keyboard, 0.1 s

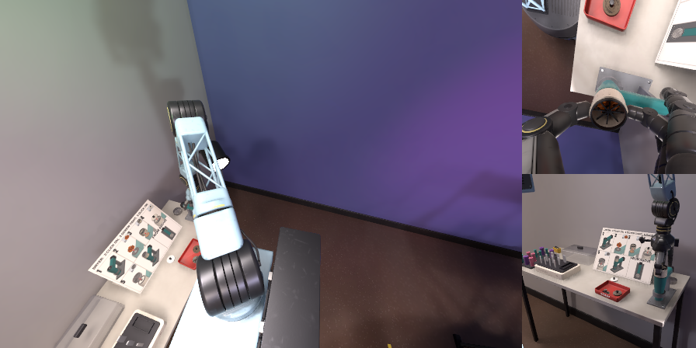R -386 1056 708, -1 100 0, -99 -1 10, 51, tips 0 -39 164, 30 97 176, 0 35 163, -30 94 176. Camera 1234, 0 73 68, 100 0 0

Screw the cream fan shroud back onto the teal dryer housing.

> e12 x15
